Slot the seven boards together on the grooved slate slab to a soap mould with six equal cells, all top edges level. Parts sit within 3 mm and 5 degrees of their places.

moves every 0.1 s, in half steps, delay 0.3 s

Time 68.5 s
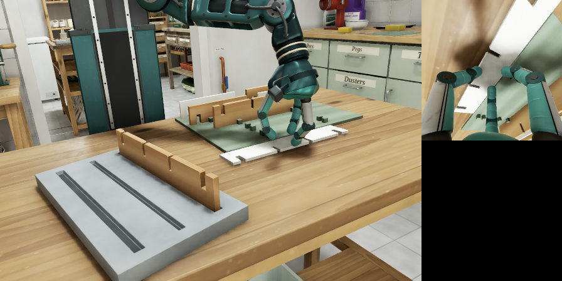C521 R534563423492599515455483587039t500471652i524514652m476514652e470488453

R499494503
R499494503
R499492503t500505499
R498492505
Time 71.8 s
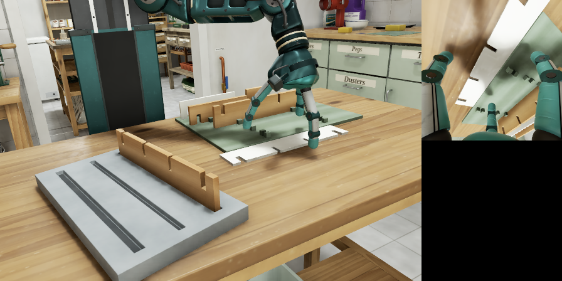C521 R534559424492598516455483587137t500425653i568539653m433539653e469488453

R502498492t500504500i491495500m510494500
R504500491t500505500i490494500m510494500
R504500491t500507500i490494500m510494500
R504500491t500508500i490494500m510494500
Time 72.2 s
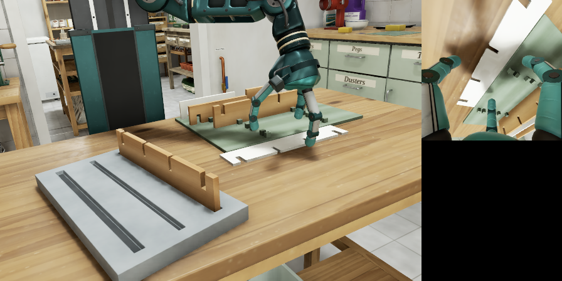C521 R535559423492598516454482587114t500433653i556532653m445532653e470488453

R502500492t500508500i490494500m510494500
R502500492t500508500i490494498m510494496
R502500492t500508500i490494493m510494491
R503500494t500508500i490494488m510494487
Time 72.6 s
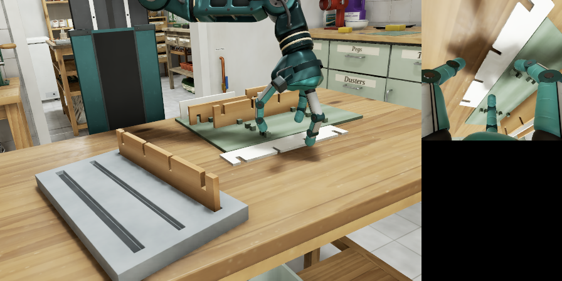C521 R535559421492598516455482587089t500442653i544525653m457525653e472487452

R503500496t500511497i490494486m510494488
Rt500512493i491495491m509495493
Rt500512489i497498496m503498497
R500500500t500512487i498499499m503498499
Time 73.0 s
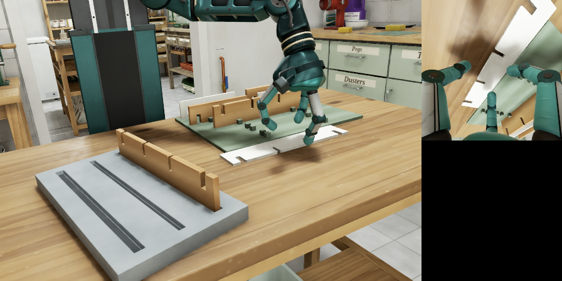C521 R536559420492598516455483587060t500453652i530517641m471517640e473486451

Rt500511491i497498499
Rt500507496i499499499m501499499
Rt500501503i491495496m508495496
Rt500494503i499499500m501500500
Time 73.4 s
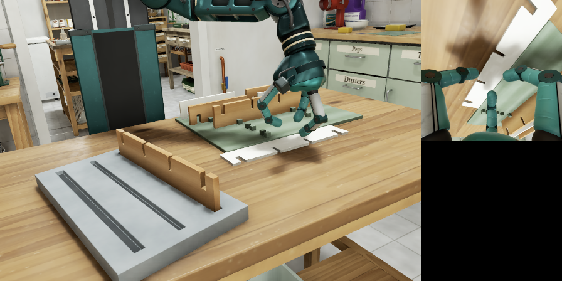C521 R536559420492598516455483587041t500470638i525514637m476514637e473486451

Rt500499498
Rt500506496i500500501m499501501
Rt500505498i501501501m498501501
hold
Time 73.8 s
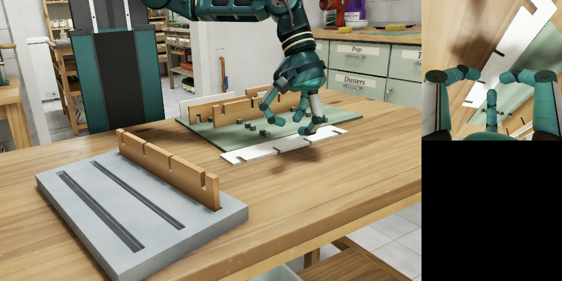C521 R536559420492598516455483587037t500469639i522512636m479512636e473486451

hold
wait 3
R500504500
R500508500
R499514503
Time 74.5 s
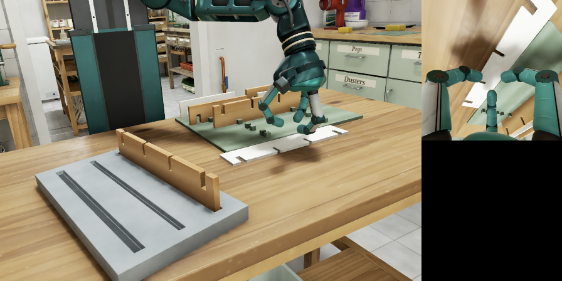C521 R536559420492598516455483587036t500474637i523513636m477513637e473486451

R499518503
R497520504
R499520503
R499520503
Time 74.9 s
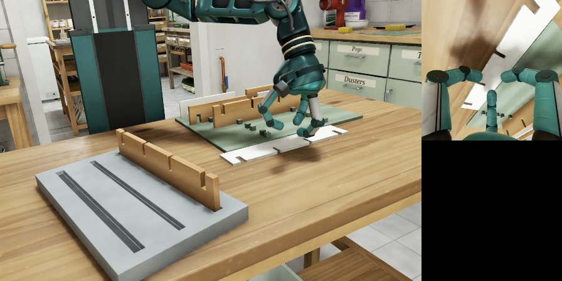C521 R536562420492598516455482587036t500474637i523513636m477513637e473486451

R499520503
R499516503
R499512503
hold
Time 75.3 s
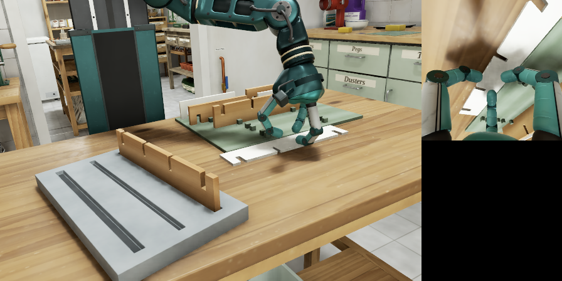C521 R536566421492598516455482587036t500474637i523513636m477513637e474486451

R500502500
hold
hold
hold
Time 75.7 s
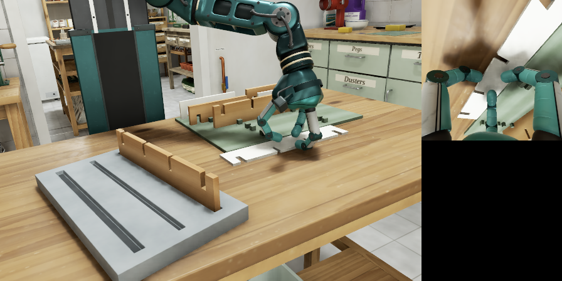C521 R536568421492598516455483587036t500474637i523513636m477513637e474486451

R500502500
hold
R500504500
R502504499
R503504501
hold
R498502501
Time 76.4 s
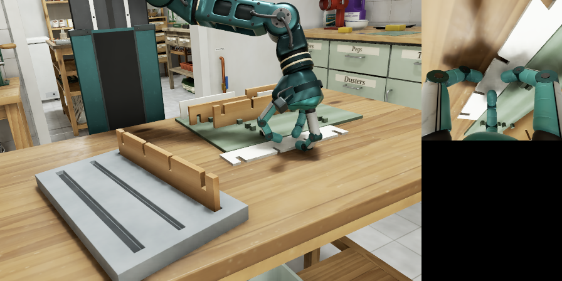C521 R536569421492598516455483587036t500474637i523513636m477513637e475485450

hold
R498502501
hold
R500502500
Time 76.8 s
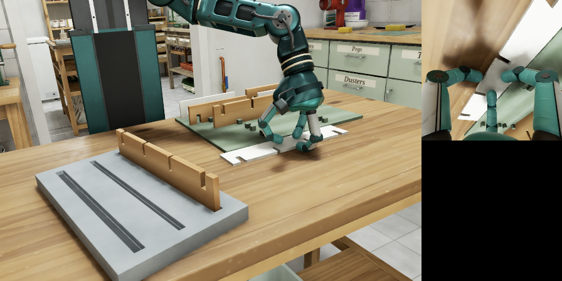C521 R536569421492598516455483587036t500474637i523513636m477513637e475485450

R500502500
R500502500
R500502500
R500502500
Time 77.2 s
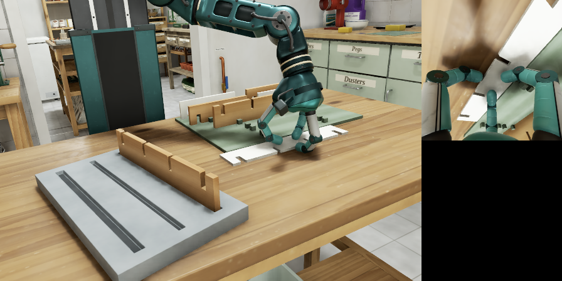C521 R536570421492598516455483587036t500474637i523513636m477513637e475485450

R500502500
R500504500
R500500500
hold
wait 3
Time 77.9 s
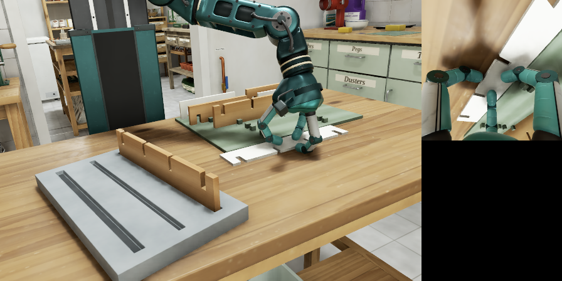C521 R536570421492598516455483587036t500474637i523513636m477513637e475485450

hold
Rt500500499
R499500503
hold
R497500504
Rt500500501
R499500503
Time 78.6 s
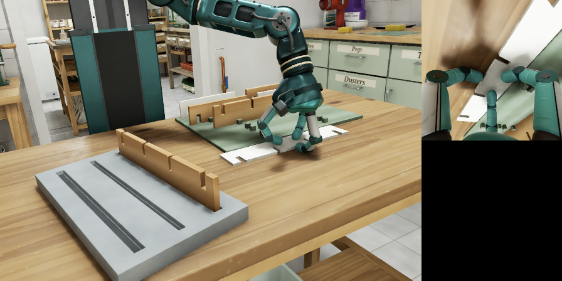C521 R536570421492598516454483587036t500474636i523513636m477513637e475485450

R499500503
hold
R498502501
R499502503
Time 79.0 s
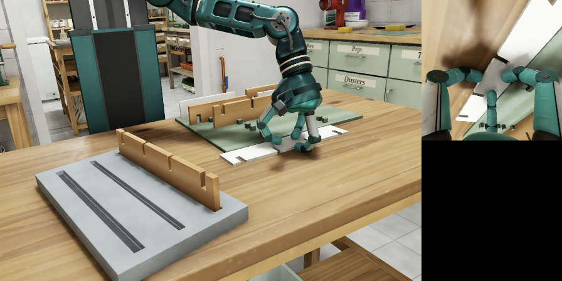C521 R536570422492598516454483587036t500474637i523513636m477513637e475486451

hold
hold
R496500502t500500499
R500500500
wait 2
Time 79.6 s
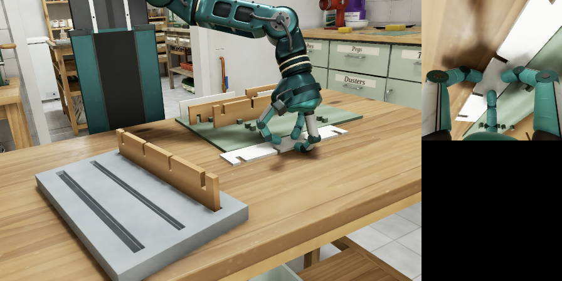C521 R535570422492598515455483587036t500474637i523513636m477513637e474486451

Rt500501500
hold
hold
R498500501
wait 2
R497500504
hold
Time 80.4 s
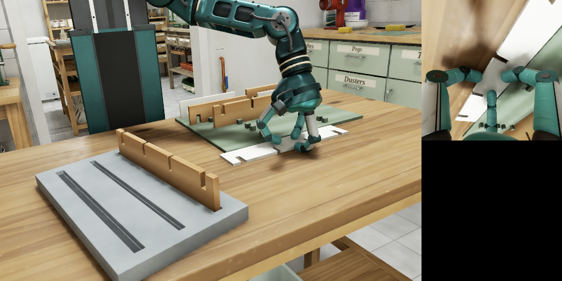C521 R535570422492598516455483587036t500473636i523513636m477513637e474486451

hold
R497498504t500502500
hold
hold
Rt500503499
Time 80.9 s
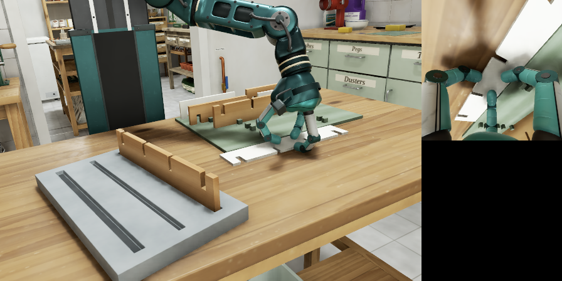C521 R535570422492598516455483587037t500473637i523513636m477513637e474486451

hold
Rt500504498
hold
hold
hold
Rt500504498
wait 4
R499498503
R497498504
hold
R497498504
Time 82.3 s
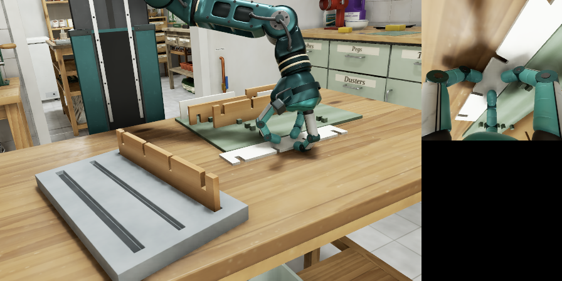C521 R535569422492598516455483587036t500474637i523513636m477513637e474486451

R498496501t500503498
R499496503
R499496503
R499496503
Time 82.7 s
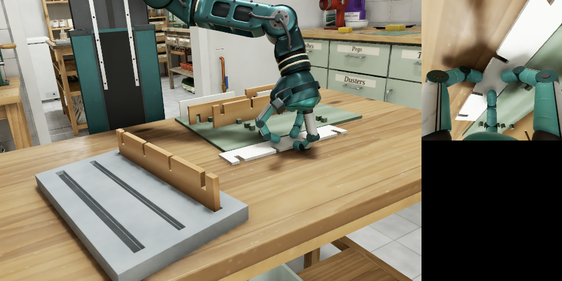C521 R535569423492598516455483587036t500474637i523513636m477513637e473486452

R498496501
R498494501t500502499
R499492503
R499494503
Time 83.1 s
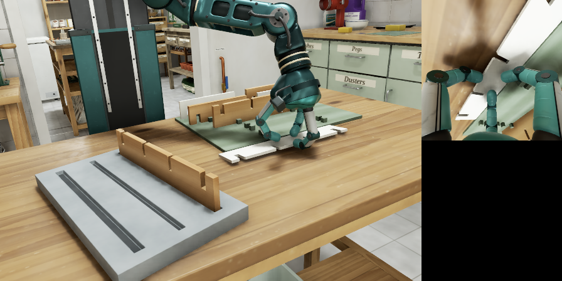C521 R535568423492598516455483587035t500474636i523513636m477513637e473486452

R499494503
hold
Rt500501500
hold
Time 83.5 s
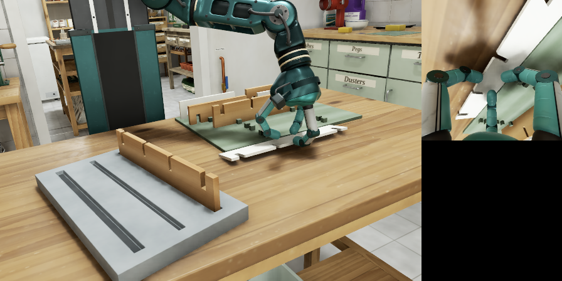C521 R535567423492598516455483587035t500475636i523513636m477513637e473487452

hold
hold
R500498500
hold
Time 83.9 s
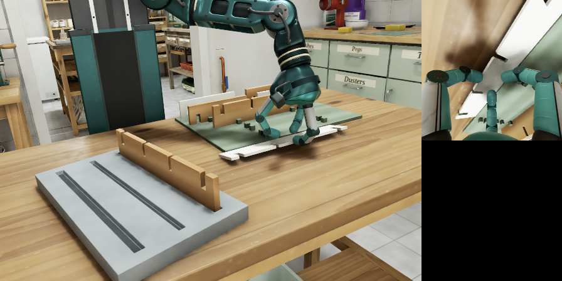C521 R535566423492598516455483587036t500474636i523513636m477513637e472487452

hold
Rt500501500
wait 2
Rt500499500
hold
R500500500
